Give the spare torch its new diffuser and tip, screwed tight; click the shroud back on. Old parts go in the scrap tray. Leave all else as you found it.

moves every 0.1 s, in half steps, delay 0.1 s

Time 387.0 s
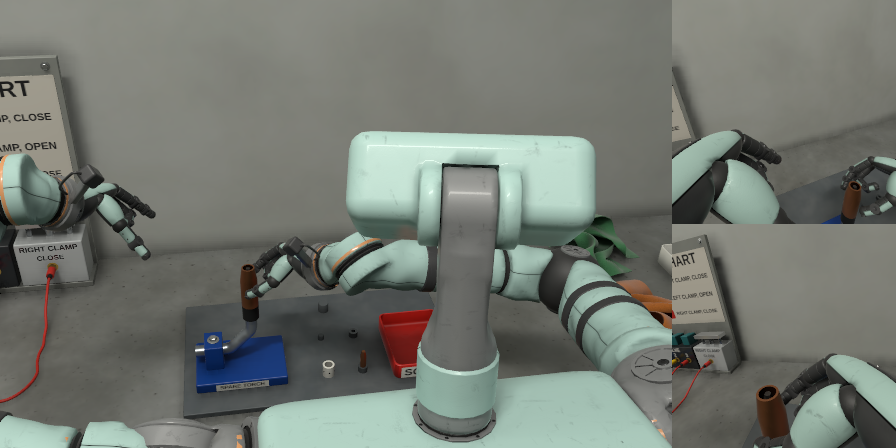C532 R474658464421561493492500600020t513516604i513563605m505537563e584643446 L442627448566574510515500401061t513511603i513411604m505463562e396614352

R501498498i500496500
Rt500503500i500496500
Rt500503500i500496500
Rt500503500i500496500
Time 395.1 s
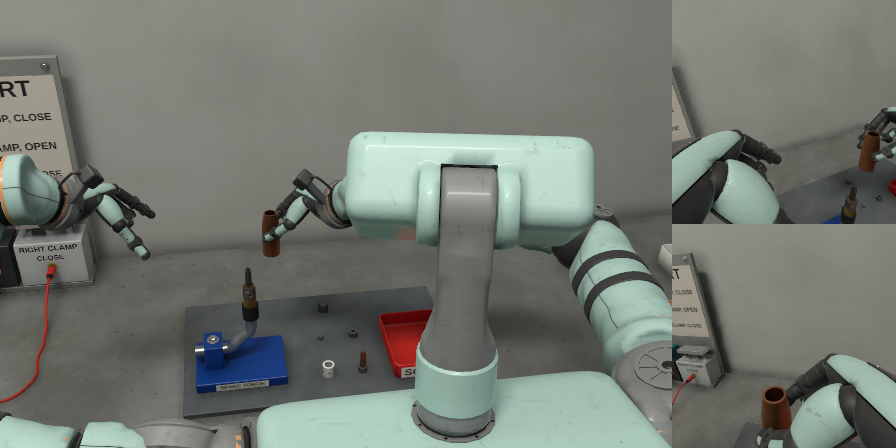C532 R483639471426567497498502600011t513522604i513553606m505538553e587626448 L442627448566574510515500401061t513511603i513411604m505463562e396614352

R568546542500520500500t501511497i502488496
R557558534500516500500
R539568520500510500500
R522576510500506500500e517544492
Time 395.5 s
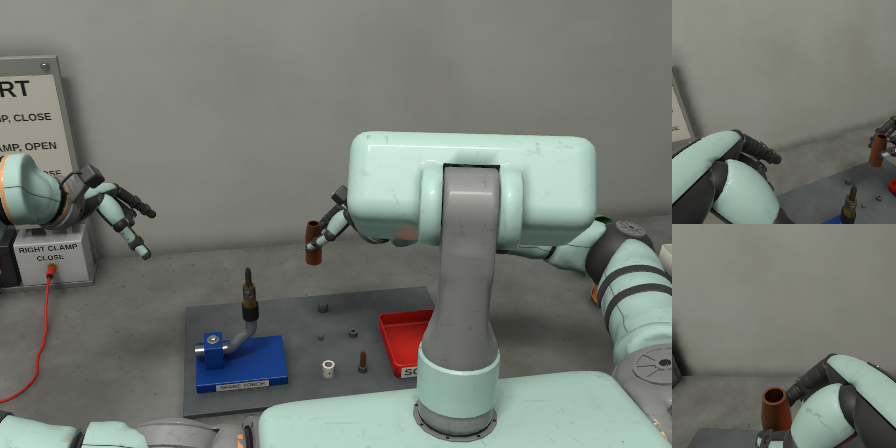C532 R497651480426567507511502599011t513522604i513552606m506538553e599633447 L442627448566574510515500401061t513511603i513411604m505463562e396614352

R509578501i501489496
R503578499
R503578499
R504576498
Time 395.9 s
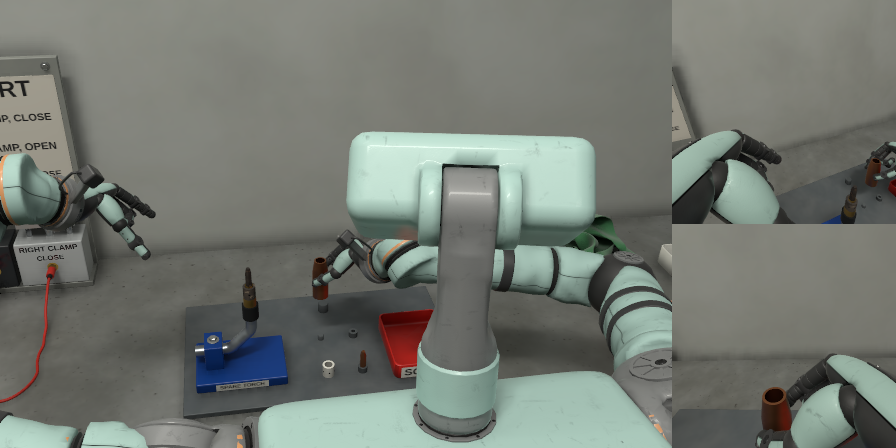C532 R499669481426567508513502599011t513521604i513552605m506538553e602644445 L442627448566574510515500401061t513511603i513411604m505463562e396614352

R502568497e498540489
R502556497e497530491
R502532497e497518493
hold
